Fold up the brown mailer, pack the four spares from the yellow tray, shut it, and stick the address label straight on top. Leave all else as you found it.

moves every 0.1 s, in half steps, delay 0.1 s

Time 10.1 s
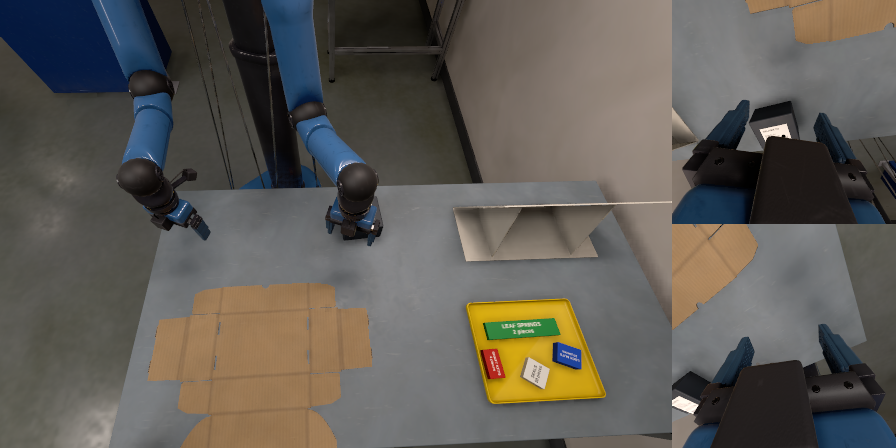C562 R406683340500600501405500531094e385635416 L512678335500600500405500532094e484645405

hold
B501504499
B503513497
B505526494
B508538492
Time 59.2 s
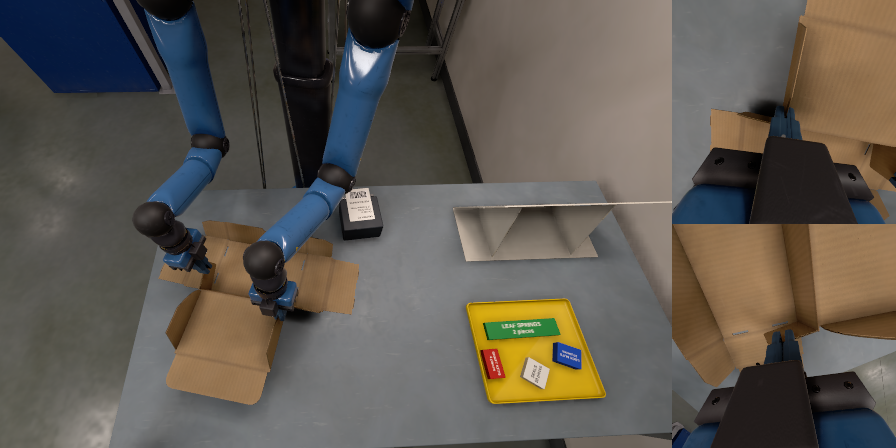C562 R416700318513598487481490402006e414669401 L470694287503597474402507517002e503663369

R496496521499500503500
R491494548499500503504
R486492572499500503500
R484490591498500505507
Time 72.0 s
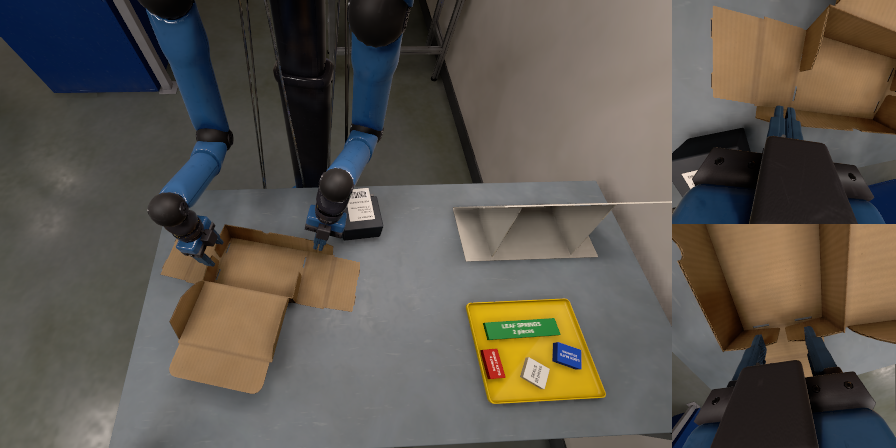C562 R418703331509600497482499402057e415670408 L495696340480595477403484518004e527669424

L531554550
L515566524
L504560500
L500534467
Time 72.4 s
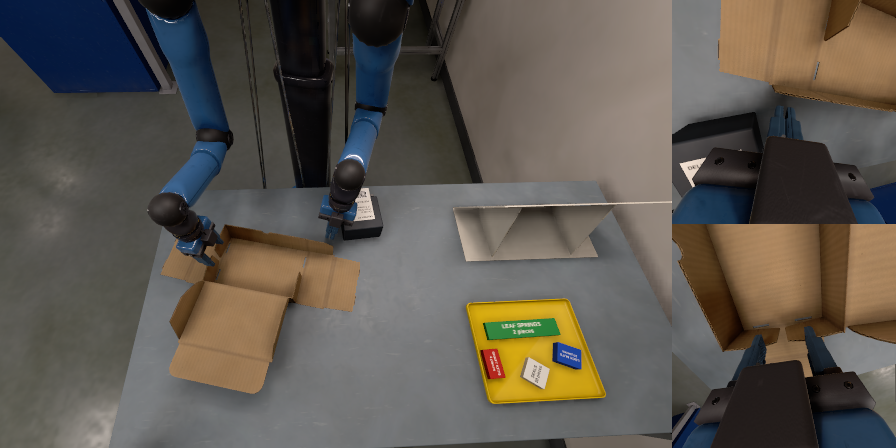C562 R418703331509600497482499402057e415670408 L499708347480595476403484518004e529665437

L497506440500498500500
L488492435
L476492441
L458494446
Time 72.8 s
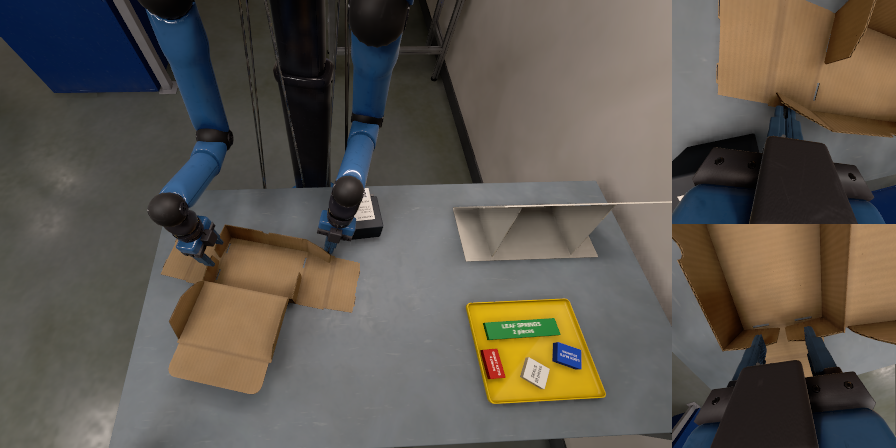C562 R418703331509600497482499402057e415670408 L497708335480595476403484518004e526669424

L444494453
L435496468
L434500484
L438502499
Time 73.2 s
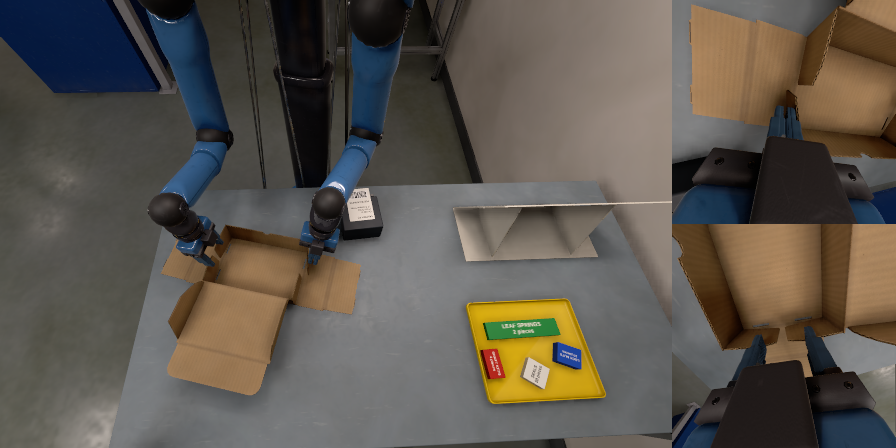C562 R418703331509600497482499402057e415670408 L484707328481595476403485517004e525671413

L445502509
L451502518
L456502524
L466504533
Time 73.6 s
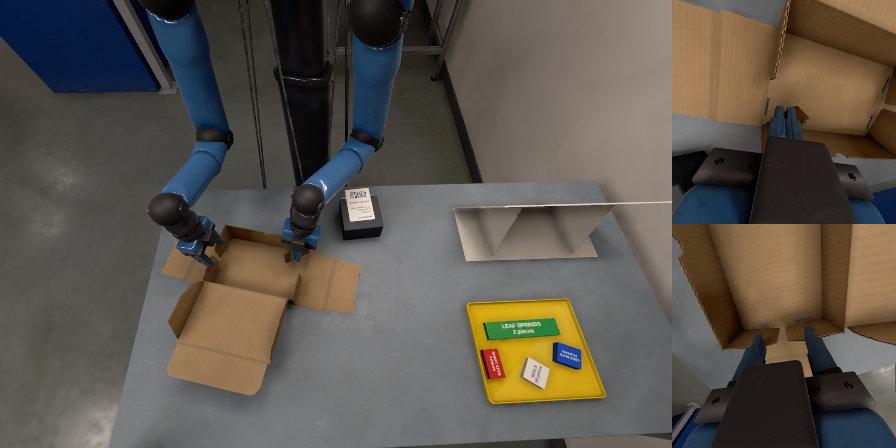C562 R418703331509600497482499402057e415670408 L473707332481595475403485517004e526671411

L476504535
L488502521
hold
hold
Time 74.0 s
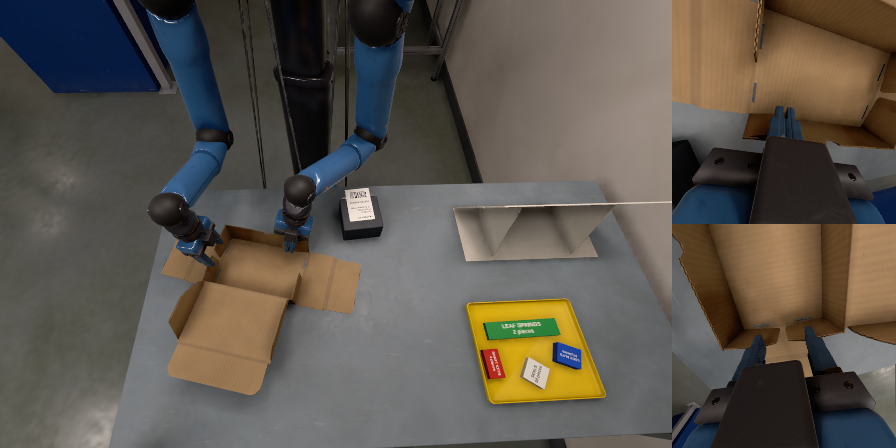C562 R418703331509600497483499402057e415670408 L470708337481595475403485517004e528671413

L509494476500502500500
L524486456
L542472457
L557462466502500499500
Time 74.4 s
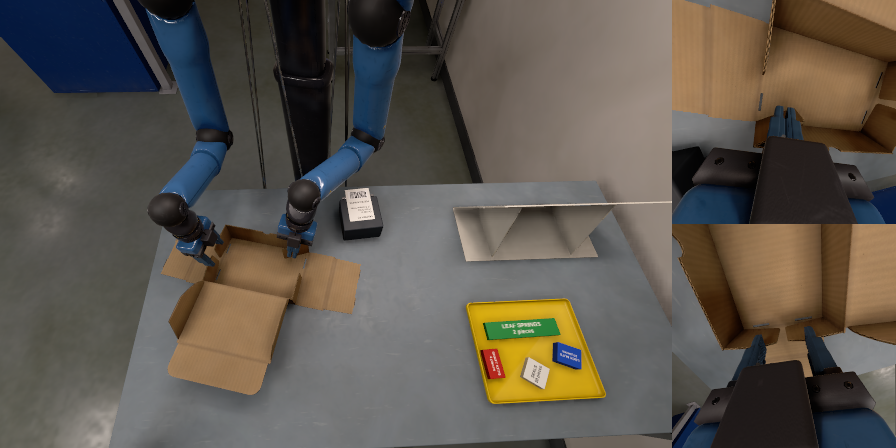C562 R418703331509600497483499402057e415670408 L474705332480595475403485518004e526671411

L569466469508502494500
L580476468513504490500
L596484461514506487500
L610496457515508485500
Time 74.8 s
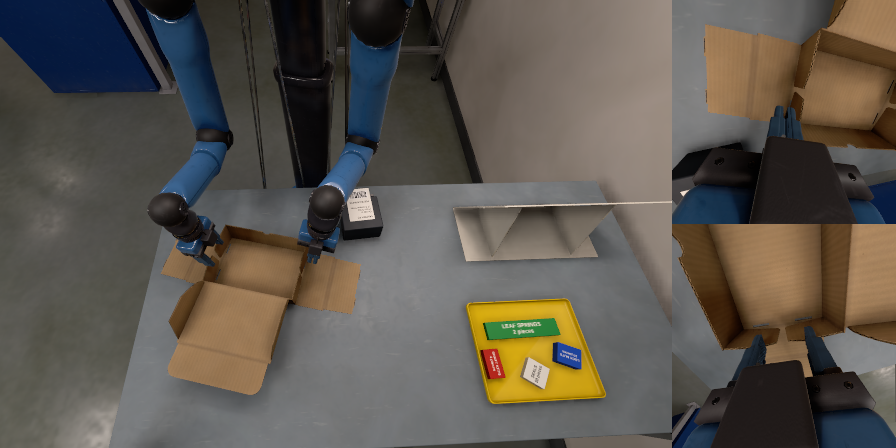C562 R418703331509600497482499402057e415670408 L493698324485597483403488520004e521672404

L613528458519508483500
L607558461521508484500
L591566468524506485500
L574562473522506486500
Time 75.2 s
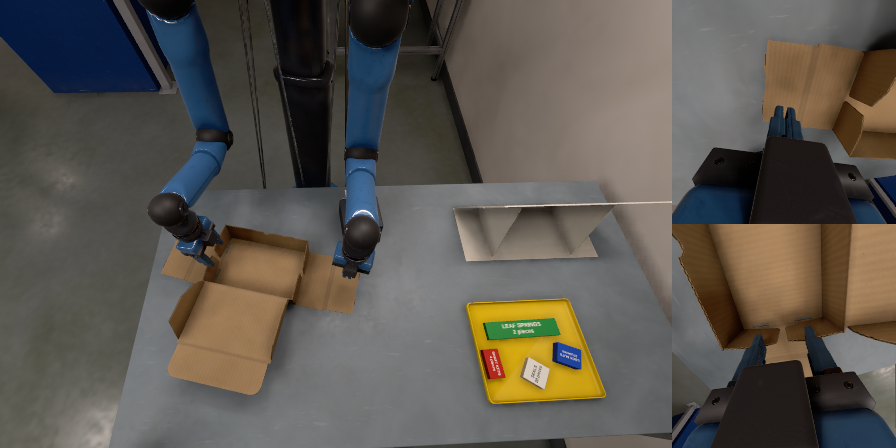C562 R418703331509600497482499402057e415670408 L516707316494600499403495525004e521671393

L554550478516504491500
L535536484508502494500
L518518492
L505506496
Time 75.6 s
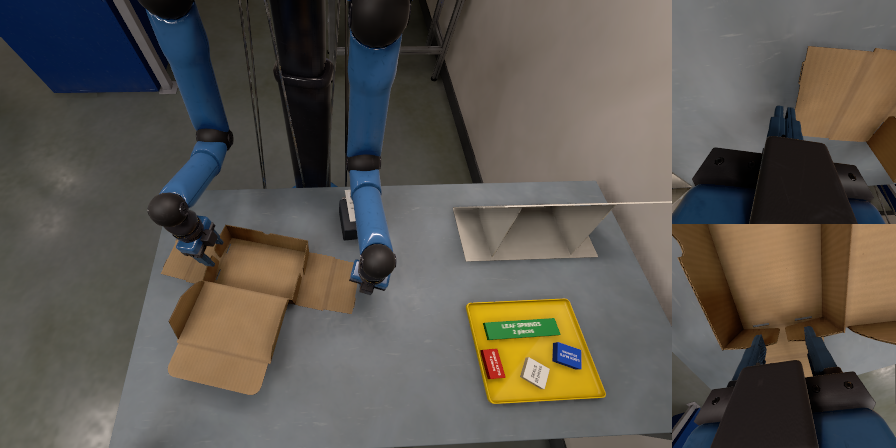C562 R418703331509600497482499402057e415670408 L525715313499600507404497527004e522670387

L499502498501500497500
hold
hold
R500524500 L499512487500502500500
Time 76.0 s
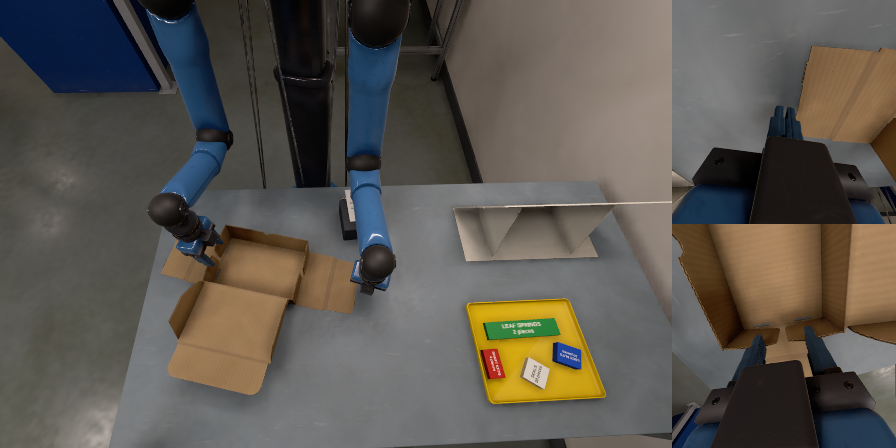C562 R418703331509600497482499402057e415670408 L525715313500600507404498527004e522670387

R500526500 L498524481
L496532486500502500500
R500526500 L495532494
L492522497
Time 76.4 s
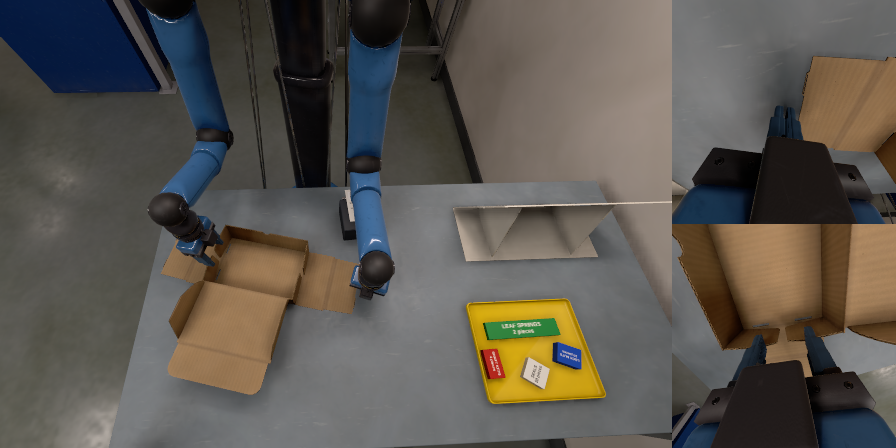C562 R418703331509600497483499402056e415670408 L525721311500600507404498528004e522670386

L488510499
L483506501
L478506501
L483504501
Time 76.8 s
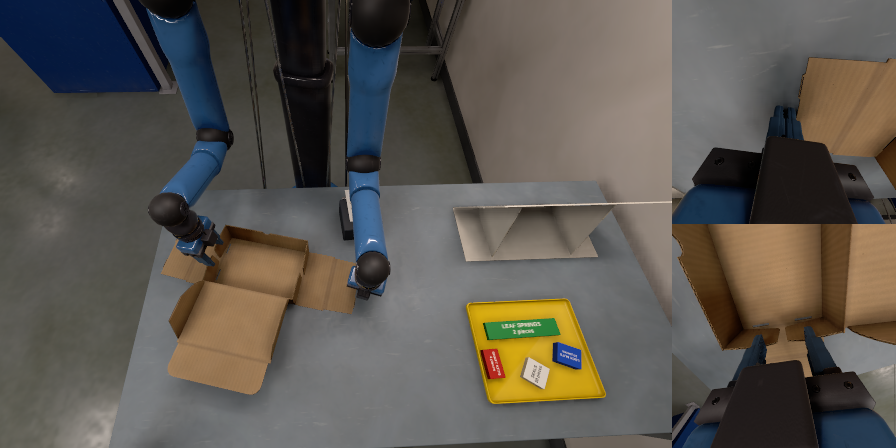C562 R418703331509600497483499402056e415670408 L523722312500600507404499528005e521670387

L487500499499500503500
L491494500491500504500
L491490500479500507500
L491490500466498511500
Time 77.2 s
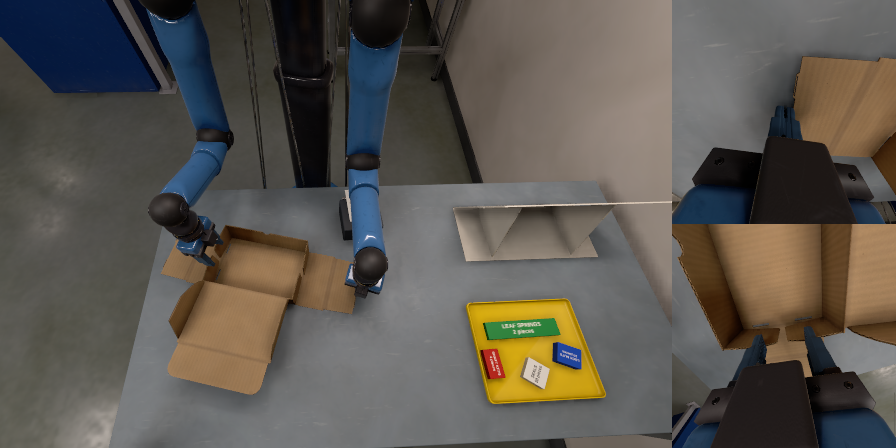C562 R418703331509600497483499402056e415670408 L522720312498600498404499528003e521671392

L490492498456496515500
L488496499454486514500
L487496499456480513504
L486486498479488522500
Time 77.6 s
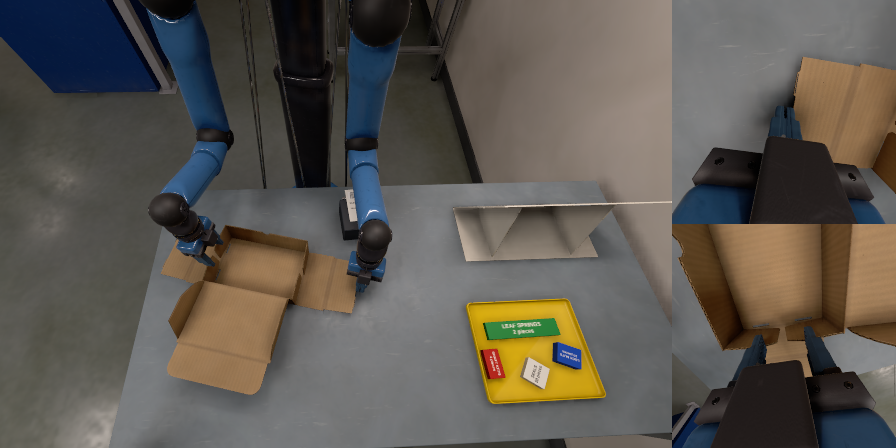C562 R418703331509600497483499402056e415670408 L521719312492593464402498518002e521671412

L483474497505502535500
L478470495519508542500
L472474497524506544500
L467484500526506543500
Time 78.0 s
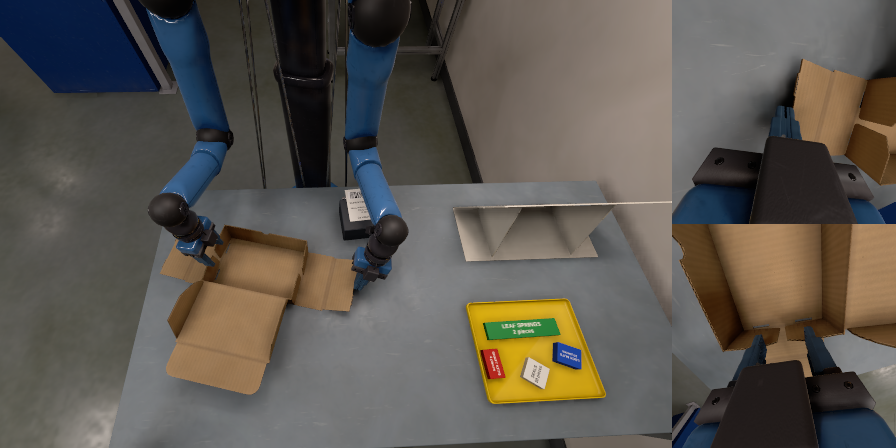C562 R418703331509600497483499402056e415670408 L518713312465590474407469518002e521672404

L462492504526508539500
L460488505522508530500
L461476502518508520507
L461464502515508513500
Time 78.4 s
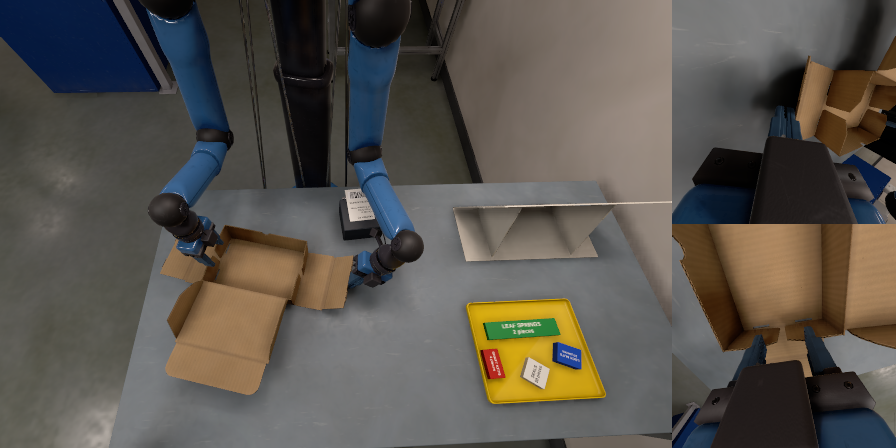C562 R418703331509600497483499402056e415670408 L511709313444582490418446517002e523671395

L458460504510506508526
L454464505506504504500
L448470506505502502527
L441470509503502503500
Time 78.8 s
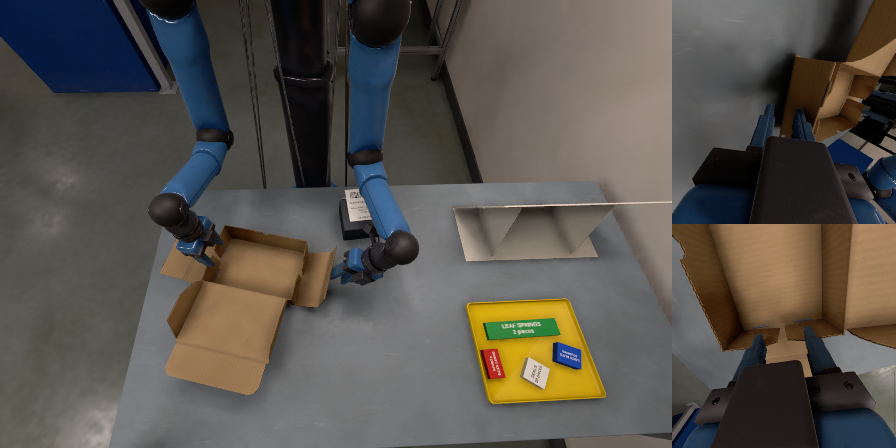C562 R418703331509600497483499402056e415670408 L503701315441580497420442516035e523671393

L432474511502500504518
L426488511502500504500
L422500513502500504500
L426512511502500504500
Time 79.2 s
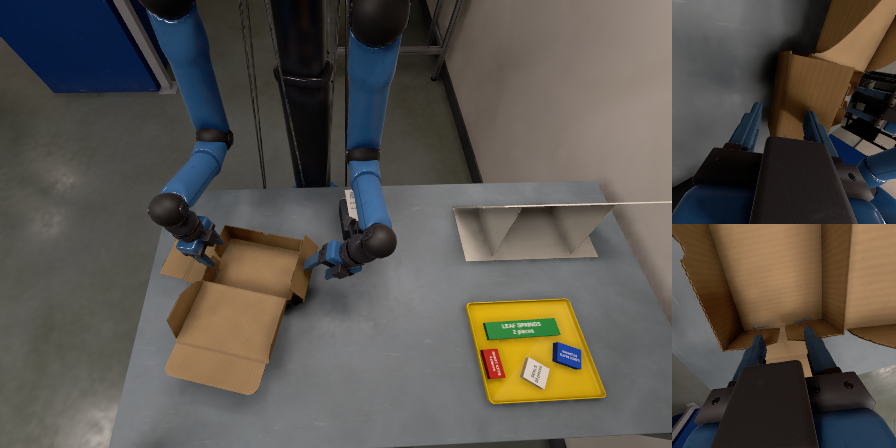C562 R418703331509600497483499402056e415670408 L486697319438579498422439516060e521671396

L436522509500500504500
L456526504501500502500
L477524502501500497505
L488516499
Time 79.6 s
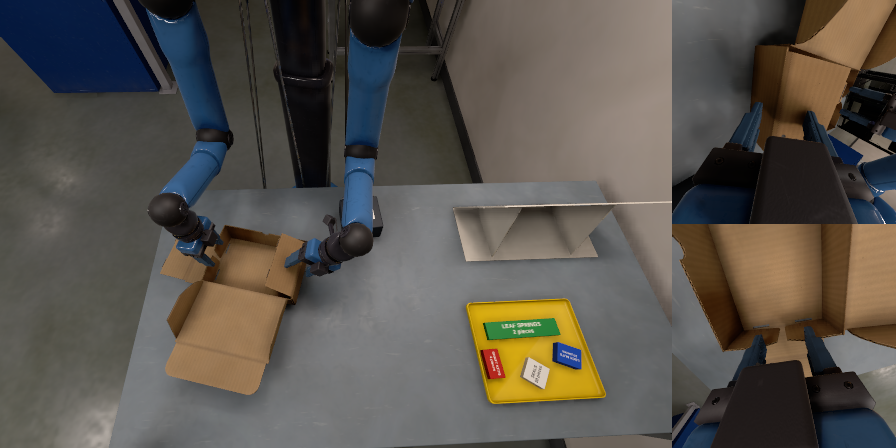C562 R418703331509600497483499402056e415670408 L476701320437578498423438515060e521672399

L495510498499500498500
hold
L498504496500500500497
hold
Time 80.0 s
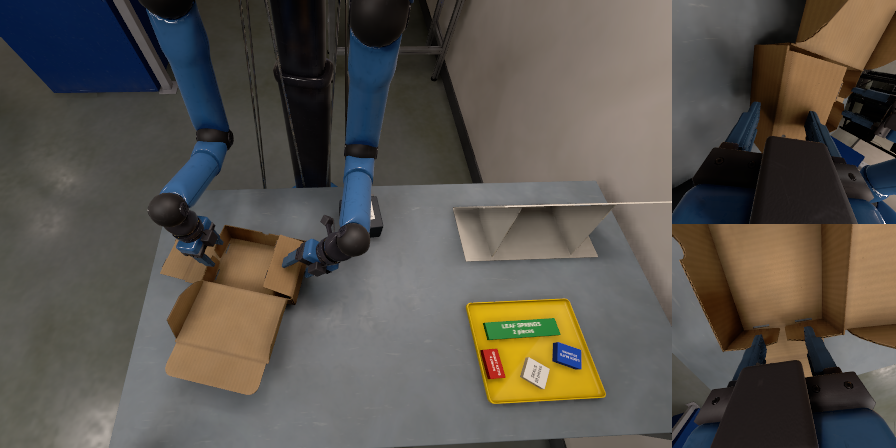C562 R418703331509600497483499402056e415670408 L476701321437578498423438516065e521672399

hold
L491514495498500486490
L487526495494502472500
L491532495493502466497
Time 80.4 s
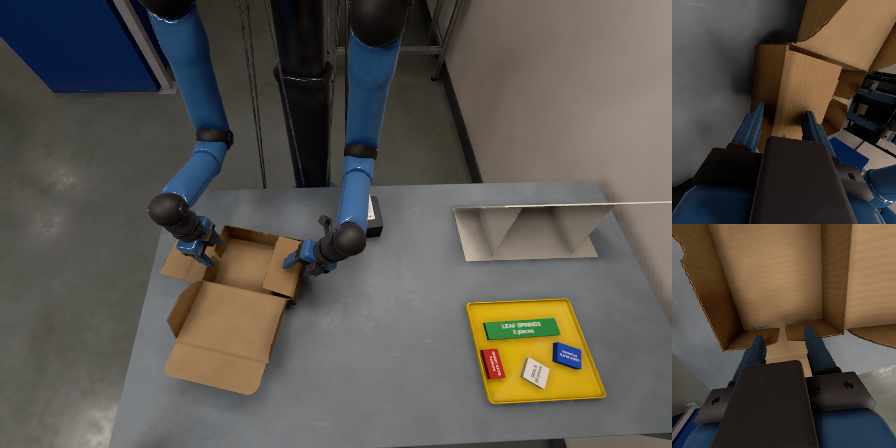C562 R418703331509600497483499402056e415670408 L475704321445584497417446517056e520672399

L497532493492498467495
L499528483482494469500
L497526473473492470500
L496528467468492468500
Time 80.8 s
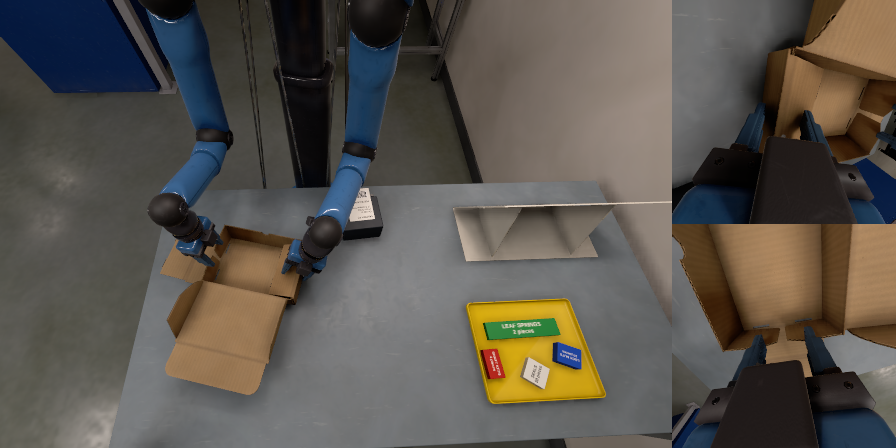C562 R418703331509600497482499402056e415670408 L474710318467593484407470519051e520672400

L496528462466494469496
L494524463466496474500
L494522468470498478500
L496522477482498484500
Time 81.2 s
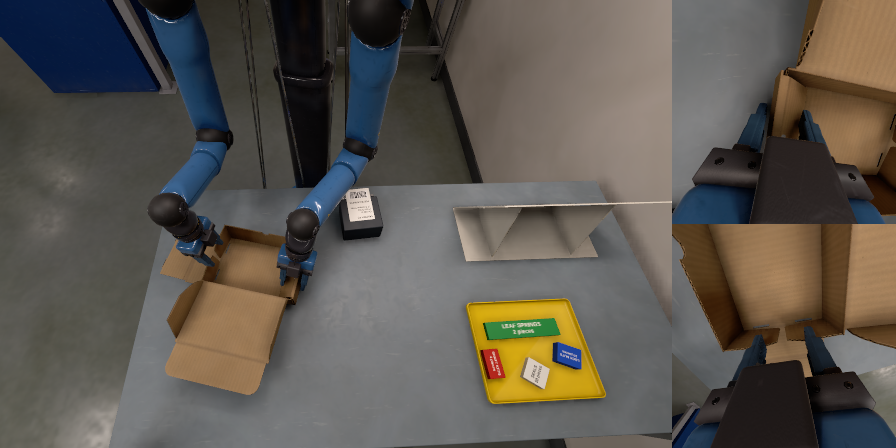C562 R418703331509600497482499402056e415670408 L473715311486591460402495521047e521672402

L501522487492498488479
L505514491
L507506492500500500475
L512506492
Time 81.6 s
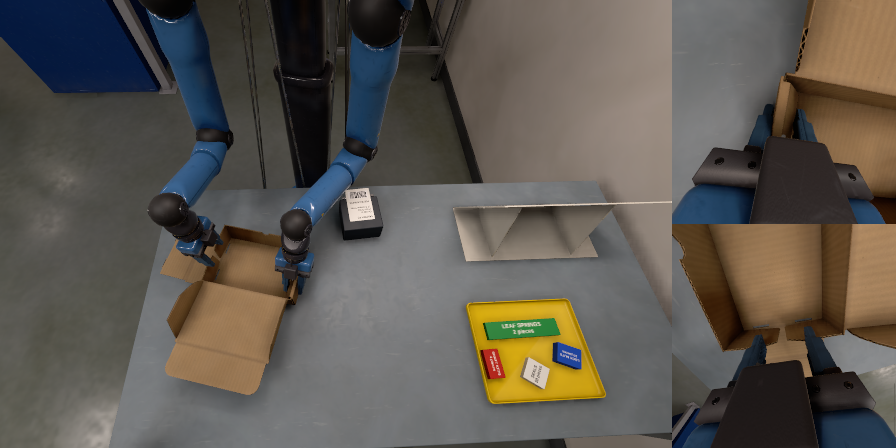C562 R418703331509600497483499402056e415670408 L474717310491590457402499520030e520672402

L516506491500500496490
L512506492499500494490
L510506493499500494492
L510504493500500496491
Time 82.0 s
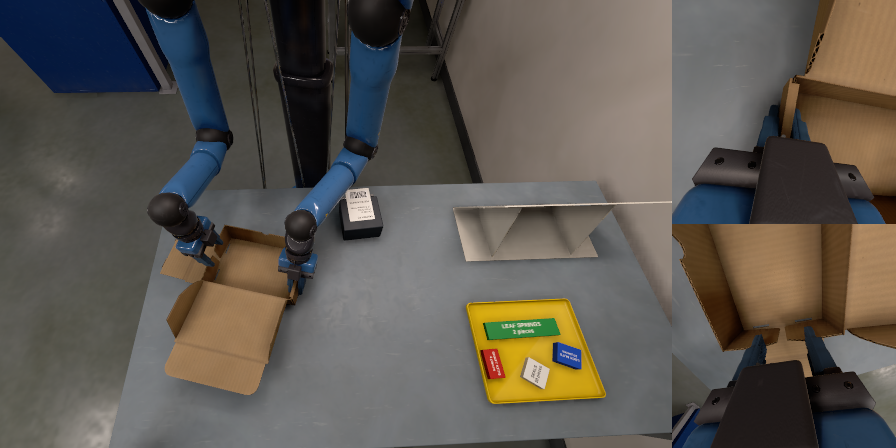C562 R418703331509600497482499402057e415670408 L476716309490590457402499521016e521672403

L510502493501500497492
L508502494501500497493
L506502495501500497493
L505502498501500497493
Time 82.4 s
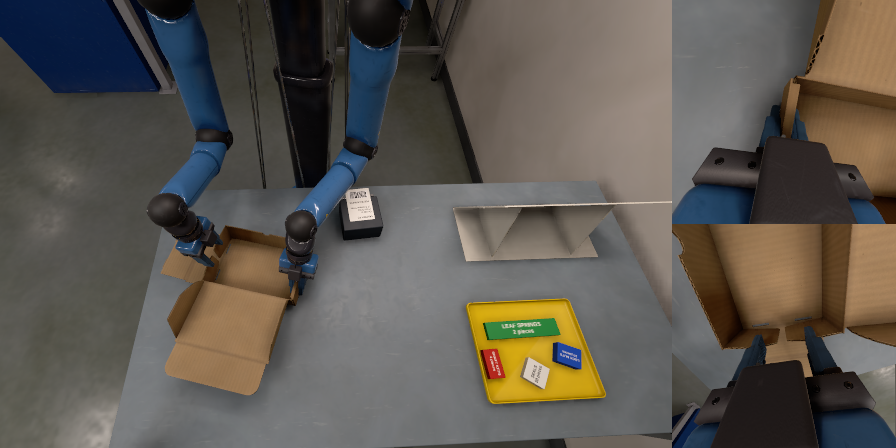C562 R418703331509600497482499402057e415670408 L476716309491590457402500521013e521672403

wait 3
L505502496
hold
hold
L503508497500500500506
L501516497
L501524497
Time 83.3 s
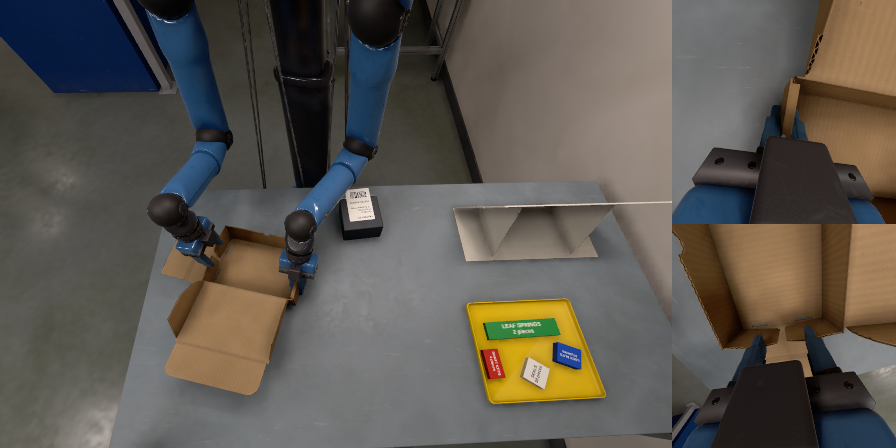C562 R418703331509600497483499402057e415670408 L476716309491590456402501521013e521672403

L503530497
L502534499503500501506
L502534499
hold
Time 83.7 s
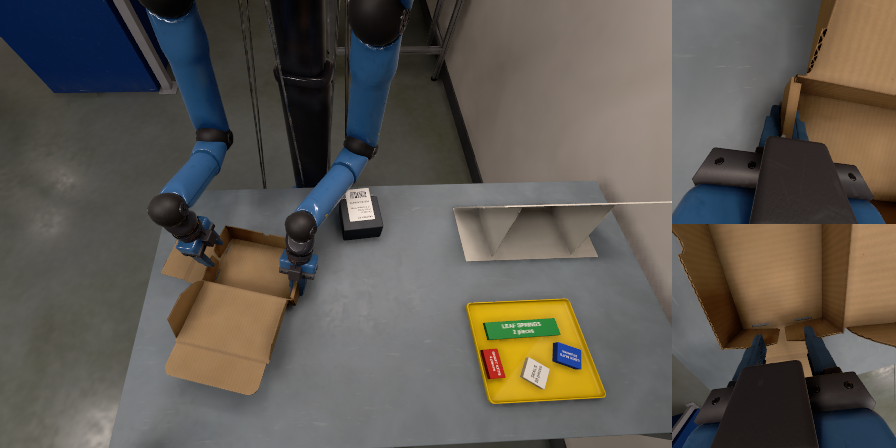C562 R418703331509600497483498402057e415670408 L476718309491589456402500520014e521672403

hold
hold
R503514501502502499500 L501518497500500500490
R503500501497502499500 L500510496
R503482501490502498500 L500508496
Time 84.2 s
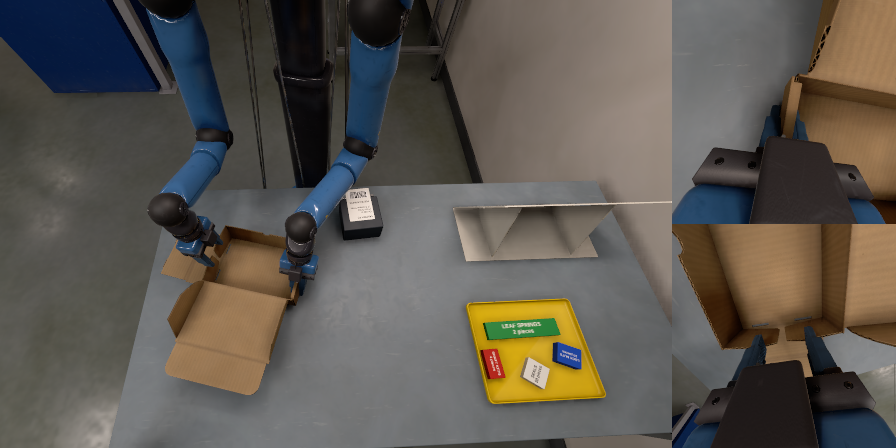C562 R418703331509600497482498402058e415671409 L476718309491590457402500521014e521672403

R503464501484504498495
R501454502482518499500
R495460502486534498486
R472484506495548498500
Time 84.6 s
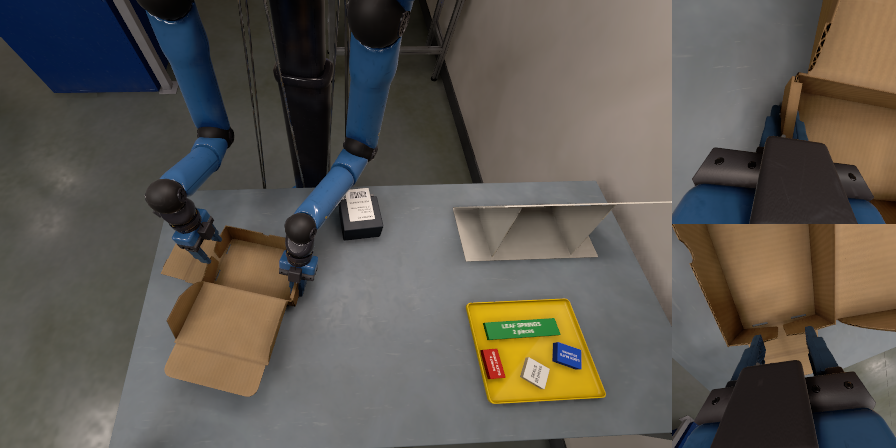C562 R418696331509599486476489404059e415671412 L476718308491590457402500521013e521672403

R449510508505554498488
R435526512512556497500
R430534516514558498491
R429538517514558498500
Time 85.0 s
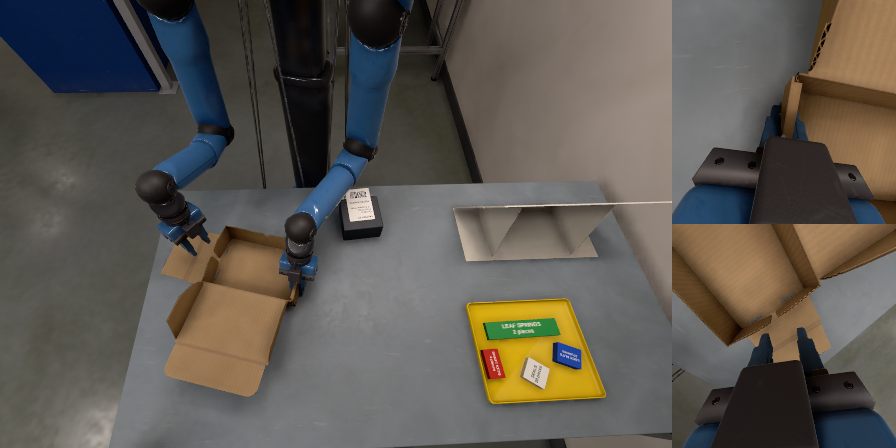C562 R408696333505599485440491420037e414671415 L476718308491590457402500521013e521672403

R429540517516558497492
R429538517517558499500
R429536517515558500492
R429536517515558500500
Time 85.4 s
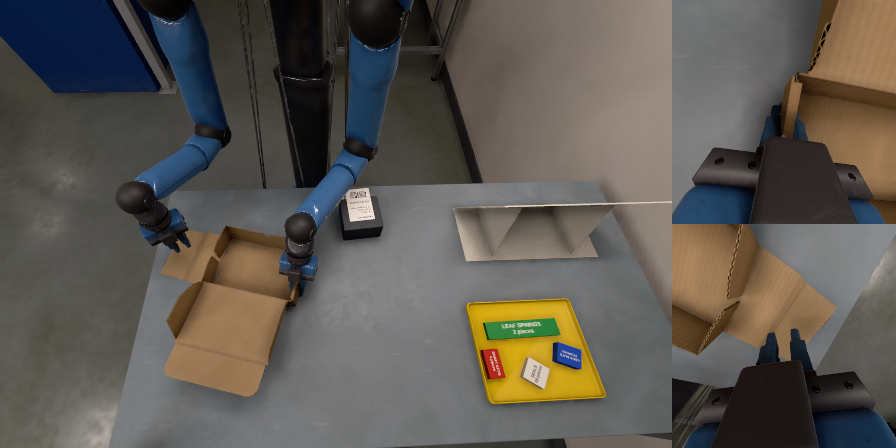C562 R392705337503600495411500454020e412671413 L476718308491590457402500521013e521672403

R432536515517554499496
R442530513513548501500
R453524512508540503500
R464518507503530503500
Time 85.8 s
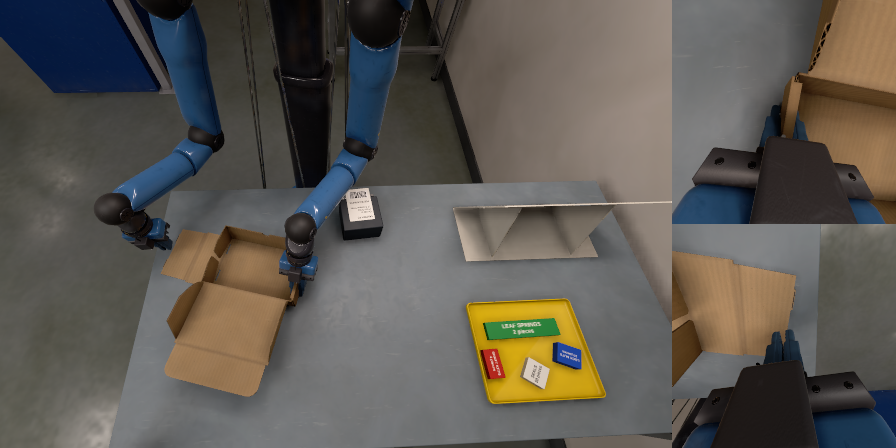C562 R376713341504600506400504499007e408670408 L476718308491590457402500521013e521672403

R476514504501520502500
R487508501501510502500
R497502499501502502504
R500500500500500500504
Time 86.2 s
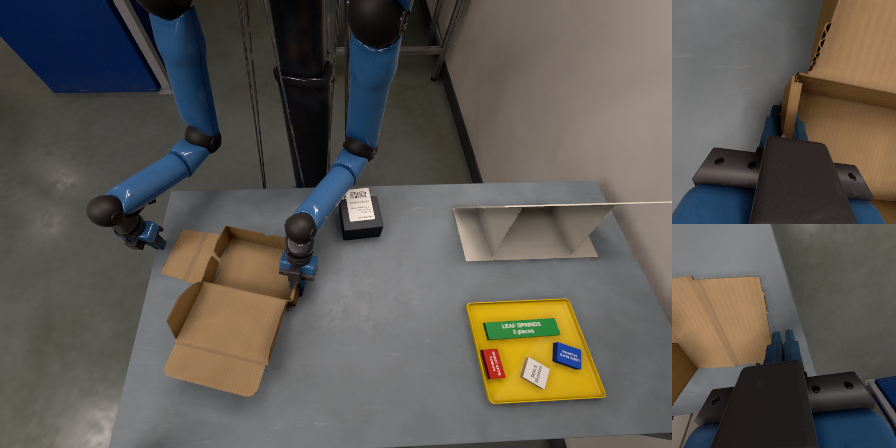C562 R371715342504600507401503512007e407670408 L476718308491590457402500521013e521672403

R500500500500500500504
R502500499500500500504
R501500497500500500504
R499500498500500500497
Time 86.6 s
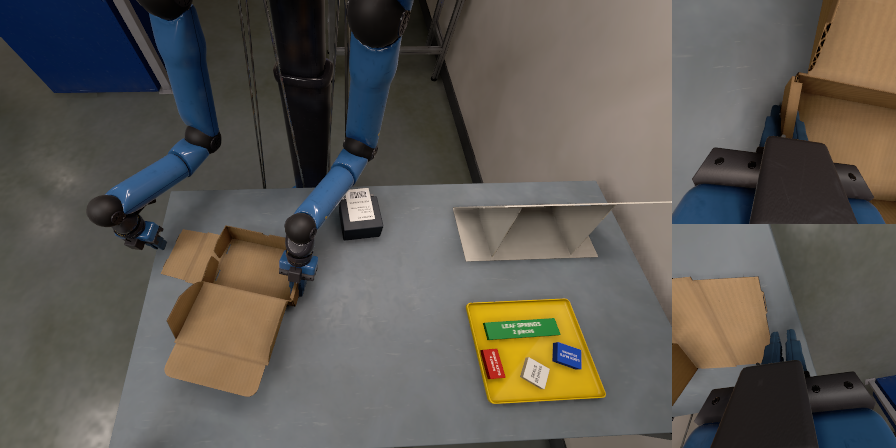C562 R371715342504600507401503512011e407670408 L476718308491590457402500521013e521672403

hold
hold
R502500499500498500504
hold
hold
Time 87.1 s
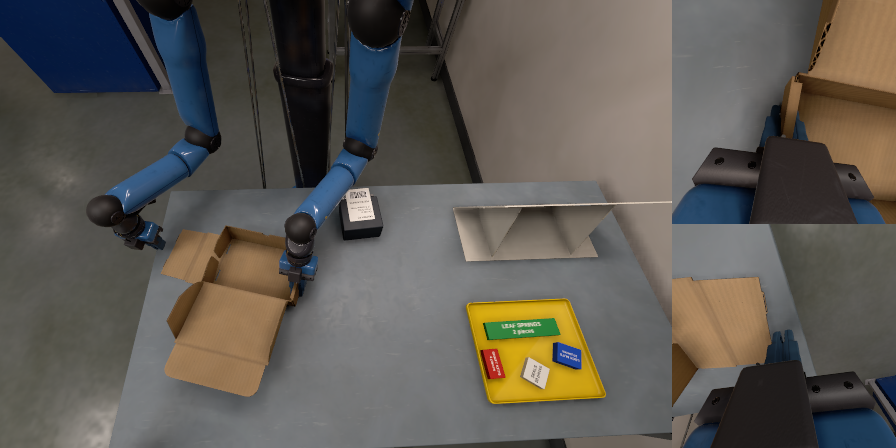C562 R371715342504600507401503511005e407670408 L476718308491590457402500521013e521672403

hold
hold
hold
R501502497
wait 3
R499510498500502500500
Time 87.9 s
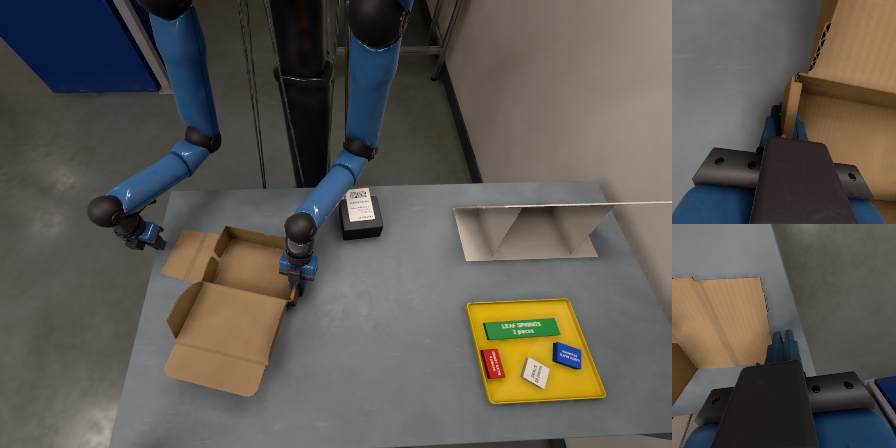C562 R372716342504600507401503511005e407670408 L476718308491590457402500521013e521672403

R501522497
R504530498
R504530500
R506520499
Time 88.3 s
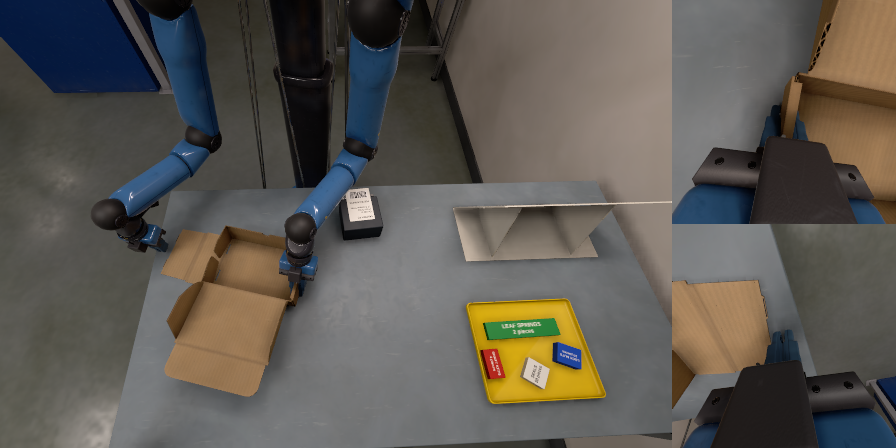C562 R372721342504600507401503512005e407670409 L476718308491590457402500521013e521672403

R509508496
R515504495
R519504494502500499500
R517502494
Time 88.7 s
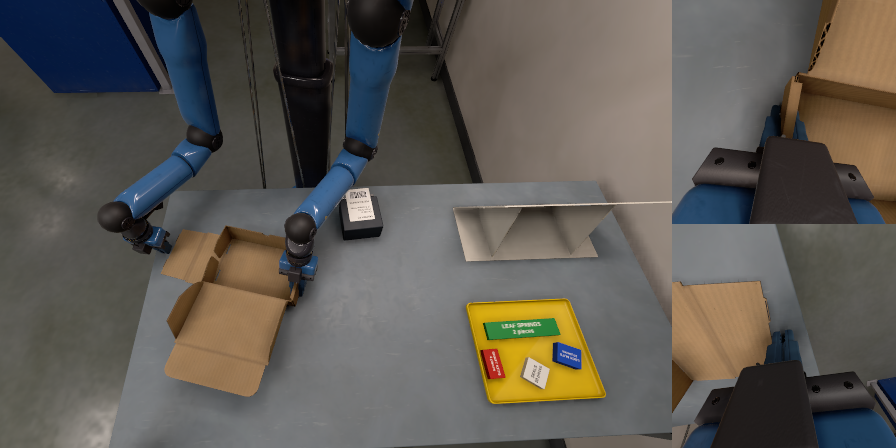C562 R374722342503600507401502512005e408670409 L476718308491590457402500521013e521672403

R512498497499500498500
R510492498488500499500
R509486496476500500500
R510488498464500503500
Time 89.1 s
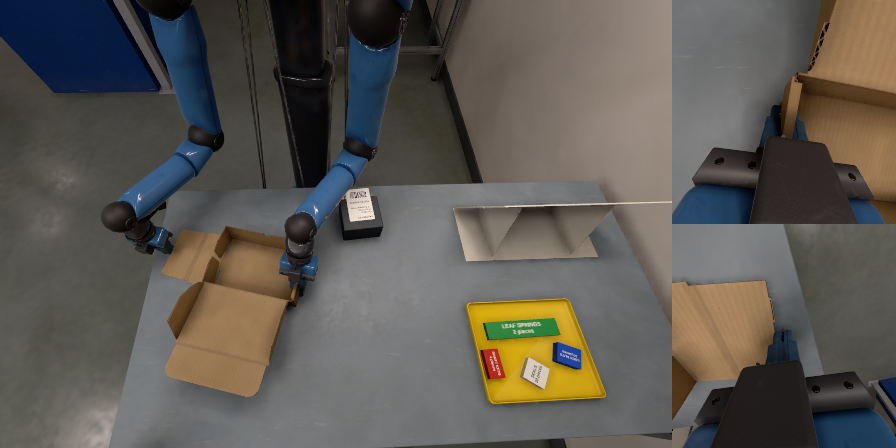C562 R375721341502600501401502513003e410671413 L477718308492590457402501521013e521672403

R510492498454504505500
R510496498450514505500
R512496497453520503504
R513484494472512486500
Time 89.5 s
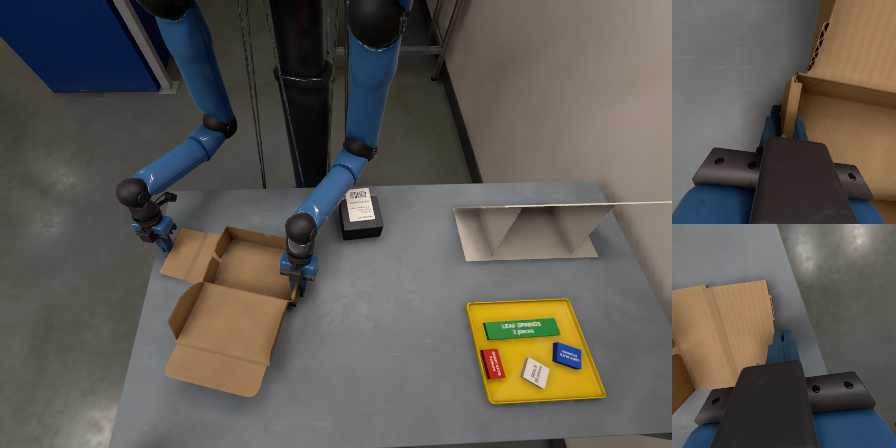C562 R376719341495595469402502520003e419671431 L477718308492590457402501521013e521672403

R514474492489498466500
R517470488499492454500
R524472489505494447500
R531482491507494448500
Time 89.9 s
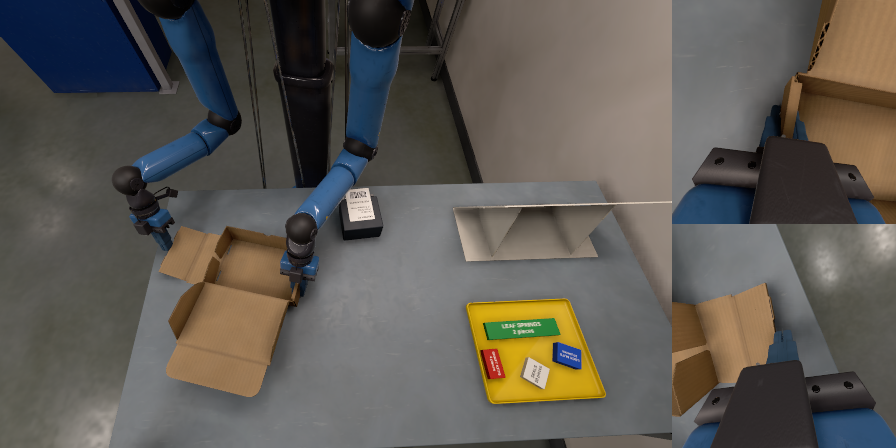C562 R378715340513591461405523520001e417672427 L477718308492590457402501520013e521672403

R535492491508492455500
R535488491508492464500
R533474492506492475507
R535464491505494482500
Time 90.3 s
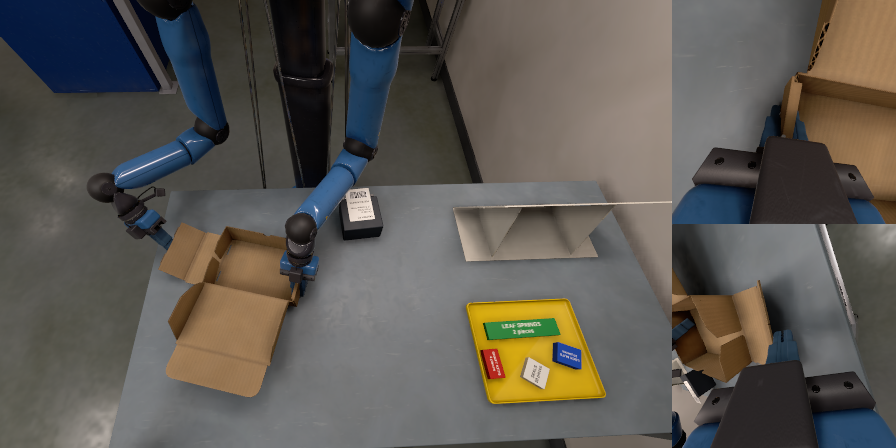C562 R385710338547583469417553518002e409671417 L477718308492590457402501520013e521672403

R542458490505494487526
R545460488506494493500
R550468489505496496527
R557470485
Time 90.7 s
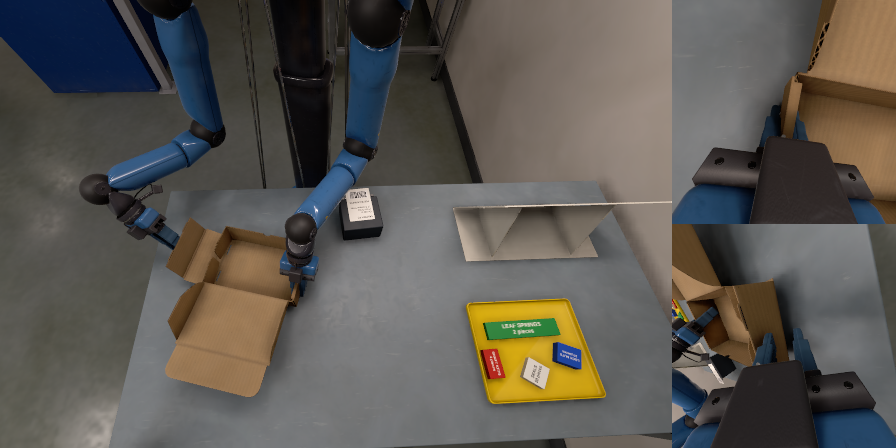C562 R394701337554580474421559517035e409671415 L477718308492590457402501520013e521672402

R565472484500500496518
R570484484
R571500483498500496500
R567514483498500495500
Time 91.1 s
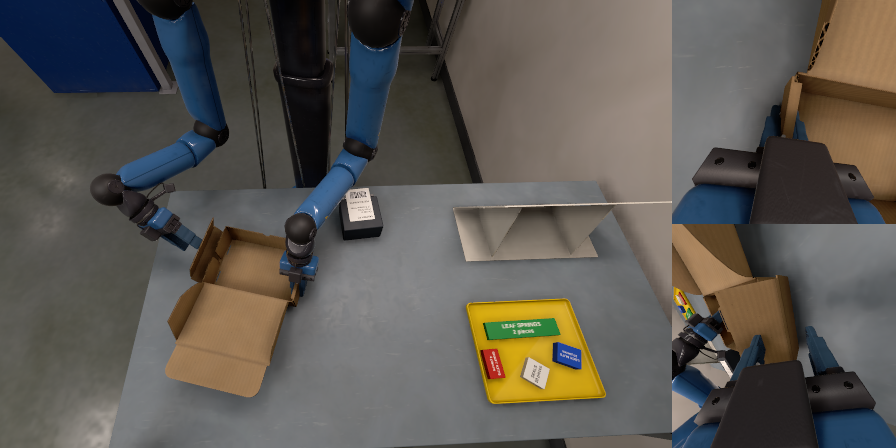C562 R409697333556579475422560516060e412671417 L477718308492590458402501520013e521672402

R560522486
R540524491
R520524495501500502505
R509514496
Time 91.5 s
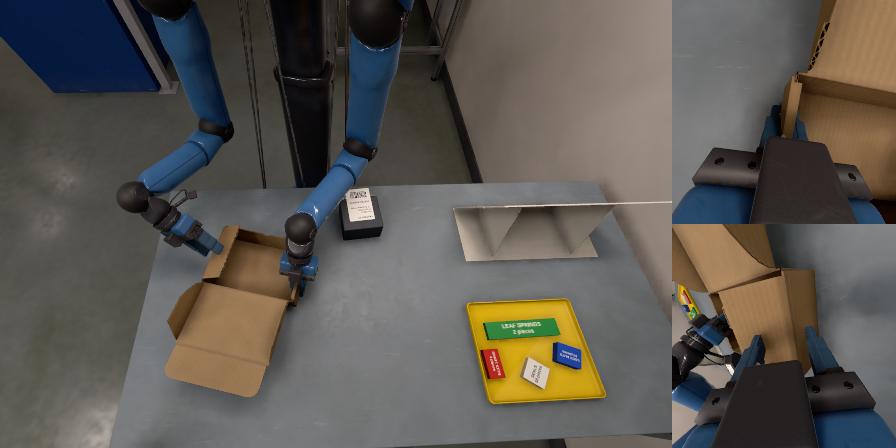C562 R420700331558578474423562516060e414672419 L477718308492590458402501521013e521672402

hold
hold
R500502500500500500497
hold
hold
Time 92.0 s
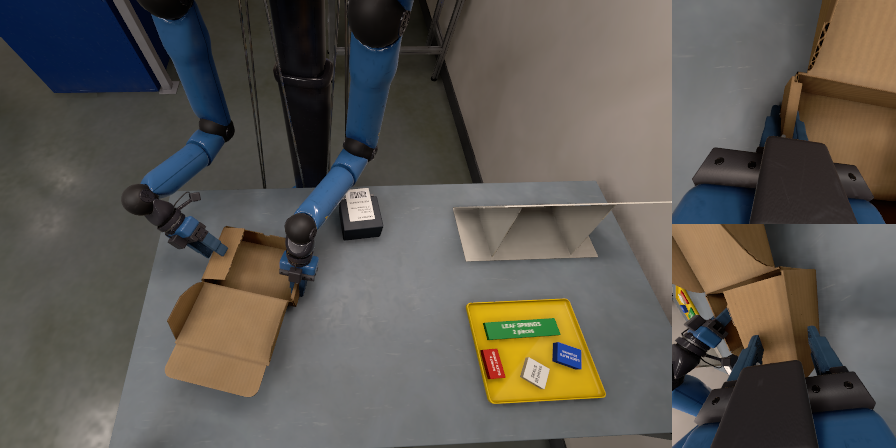C562 R421702331558578474423562516066e414672420 L477718308492590457402501521013e521672402

R506512495502500514504
R512524492506500528490
R508530494506500532500
R502532495506502532497
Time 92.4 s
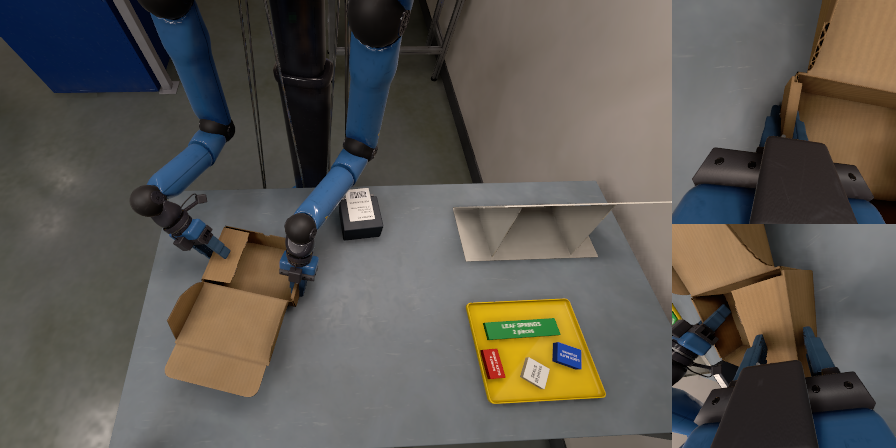C562 R422705330544587477414548518054e414672420 L477718308492590457402501521013e521672402

R497530488497506537500
R492530477487508539497
R489526470483508540500
R491526465480506539500
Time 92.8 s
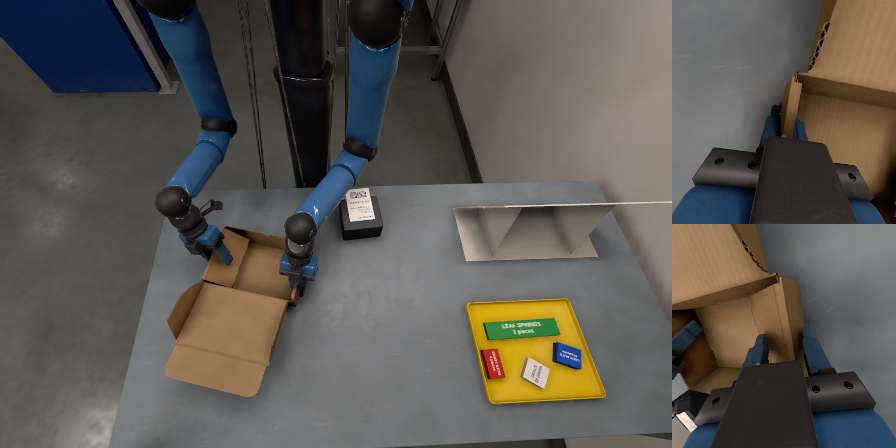C562 R421711327520594471406527520049e415672422 L477718308492590457402501520013e521672402

R492524467480504538500
R491520471480504533497
R494520481488502523500
R495520489497500512480
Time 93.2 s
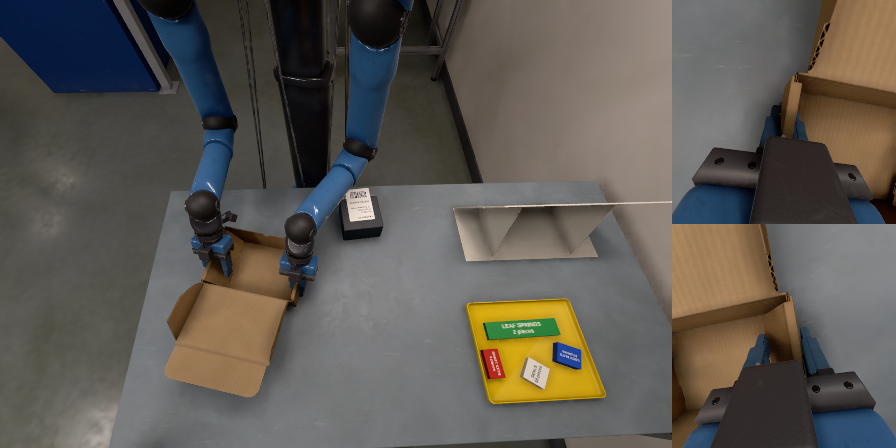C562 R419716321493590458402502521046e415672425 L476718308492590458402501520013e521672402

R491514495
R495510498500500500490
R490508498501500502490
R487508499501500502490
